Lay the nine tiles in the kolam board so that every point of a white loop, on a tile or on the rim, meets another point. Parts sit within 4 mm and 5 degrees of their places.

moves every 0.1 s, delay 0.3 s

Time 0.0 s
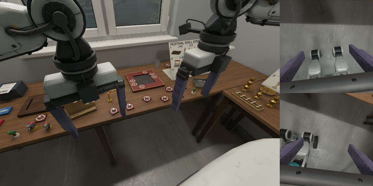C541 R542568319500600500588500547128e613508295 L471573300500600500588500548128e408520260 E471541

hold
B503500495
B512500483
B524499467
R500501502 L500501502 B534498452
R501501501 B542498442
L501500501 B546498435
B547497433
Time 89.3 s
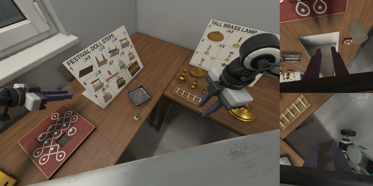C554 R563604303499600500516500401032e630540270 L411615331538573557416501554028e366552221 E489554

R499500501 L492500493500498500500 B500500491
R498500501500499500500 L492500493500498500500 B500500492
R498500501 L492500493500498500500 B500500493
L493500494 B500500494
R499500501 L495500495499499500500 B500500495
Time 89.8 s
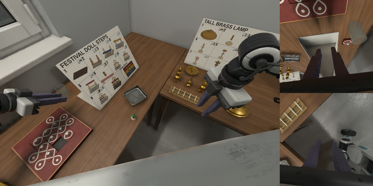C554 R562604303499600499516500401032e630541271 L406615327535573559414500551028e365548216 E489554

R498500501500499500500 L496500496499499500500 B500500496
L496500497500499500500 B500500497
R499500501 L496501497500499500500 B500500498
R499500501 L497500497500499500500
R498500501
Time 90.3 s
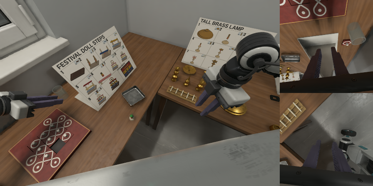C554 R561604304499600499518500402032e629541272 L403615324533573559413501548028e364545213 E489554

L499500499
R499500501500499500500 L499500499
L499500499
hold
hold
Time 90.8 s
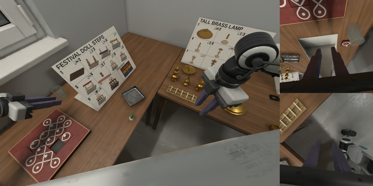C554 R561604304500600499518500402032e629542273 L402615323533573560412501548028e364544212 E489554

L500500504501500500500
L499500508502499499500
L499499513502499498500
L499499517503499498500
L498499521504498498500
L497499523505498498500
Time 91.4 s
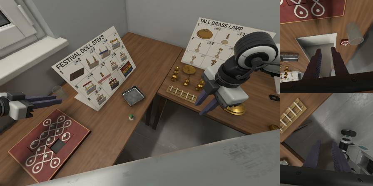C554 R560604304499600499518500402032e629542273 L401615325533572561412501547028e364545213 E489554

L497498524506498498500
L498498524505498498500
L498498524505498498500
L497498524505498498500
L497498524505498498500
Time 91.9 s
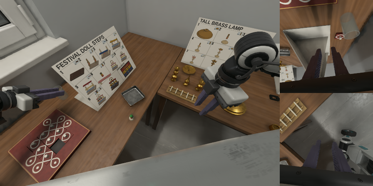C554 R560604304500600499518500402032e629542273 L400615337534565568410501544028e365552218 E489554

L498499524505498498500
L499503524504497499500
L500507524502497500500
L501511522500497500500
L501514520499497501500
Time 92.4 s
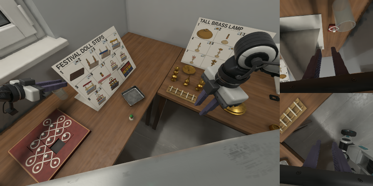C554 R561604304500600499518500402032e629542273 L399614350534557574409501541028e368559226 E489554

L502516519498497501500
L503516519497498501500
L502515517497498501500
L501512514498497501500
L500509510499498501500
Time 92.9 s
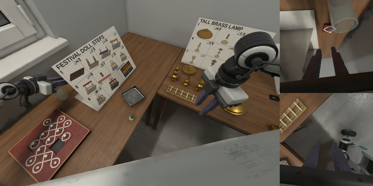C554 R561604304500600500518500402032e629542273 L400621362530558575407501537028e373566237 E489554

L500506508499499501500
hold
L500501501
hold
hold
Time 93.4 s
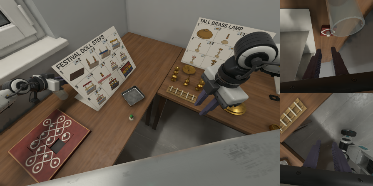C554 R560604304500600499518500402032e629542273 L401626369527561574406500534028e378569245 E489554

L500502501499500500500
L500505501497501501500
L500507502495501502500
L499508504494501502500
L499510504493502503500
L499512504492503504500
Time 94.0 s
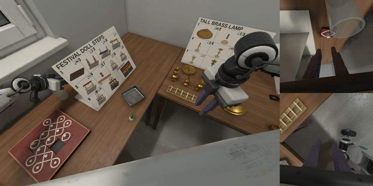C554 R561604304500600499518500402032e629542273 L401628369527565571406501535028e379569247 E489554

L499513505491502504500
L499512505491502503500
L498512505491502504500
L498512505492502504500
L499512504493502504500
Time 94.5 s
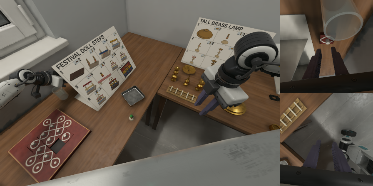C554 R561604304500600499518500402032e629542273 L401634372526575560408501539028e384568256 E489554

L499511502494501503500
L499508501495500502500
L499505500497500502500
L500503500
hold
